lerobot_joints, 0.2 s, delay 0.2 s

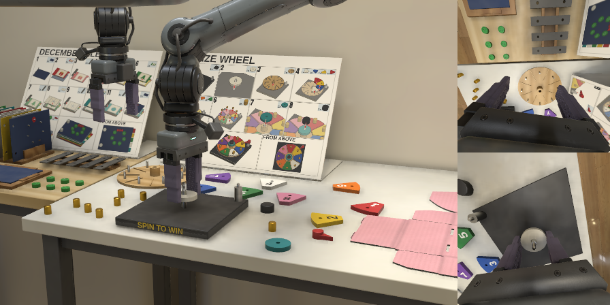R joints 74 5 -118 105 -66 -23 111, 270 0 50, 0 0 -100, -98 20 0, 49. L joints 90 47 -112 102 -68 -5 41, 459 270 151, 0 0 -100, 97 -23 0, 94. Torso joints 597. Base. Camera -765 -542 421, 89 39 -24, 40 -92 -1
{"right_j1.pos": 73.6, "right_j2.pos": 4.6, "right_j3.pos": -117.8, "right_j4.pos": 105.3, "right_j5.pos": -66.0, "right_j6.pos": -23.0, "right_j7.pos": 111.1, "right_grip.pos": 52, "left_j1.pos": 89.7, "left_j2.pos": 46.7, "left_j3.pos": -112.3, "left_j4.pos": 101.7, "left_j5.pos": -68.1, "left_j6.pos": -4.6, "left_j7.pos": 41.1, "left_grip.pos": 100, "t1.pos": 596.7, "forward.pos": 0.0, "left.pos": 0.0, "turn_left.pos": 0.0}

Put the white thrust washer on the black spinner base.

{"right_j1.pos": 71.6, "right_j2.pos": 4.2, "right_j3.pos": -119.1, "right_j4.pos": 102.6, "right_j5.pos": -64.0, "right_j6.pos": -24.3, "right_j7.pos": 108.9, "right_grip.pos": 41, "left_j1.pos": 89.8, "left_j2.pos": 46.7, "left_j3.pos": -112.3, "left_j4.pos": 101.7, "left_j5.pos": -68.1, "left_j6.pos": -4.6, "left_j7.pos": 41.1, "left_grip.pos": 100, "t1.pos": 596.7, "forward.pos": -0.1, "left.pos": 0.1, "turn_left.pos": 0.0}
